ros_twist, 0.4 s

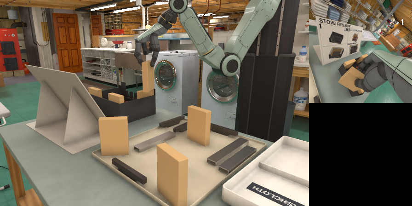R 434 -436 265, 0 0 -100, 17 -99 0, 19, tips 19 37 149, 31 74 150, 8 75 150, -14 51 67. Base. Camera 1277 37 370, -85 -45 -28, -46 89 -2

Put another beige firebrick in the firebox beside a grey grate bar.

twist: {linear: {x: -0.009, y: -0.238, z: -0.020}, angular: {x: -0.01, y: -0.01, z: -0.52}}
gripper: {position: 0.004}
thumb: {thumb_x: 0.000, thumb_y: 0.000, thumb_z: 0.000}
index: {index_x: 0.000, index_y: 0.000, index_z: 0.000}
middle: {middle_x: 0.000, middle_y: 0.000, middle_z: 0.000}
ring: {ring_x: 0.000, ring_y: 0.000, ring_z: 0.000}
cmd_vel: {linear: {x: 0.000, y: 0.000}, angular: {z: 0.000}}
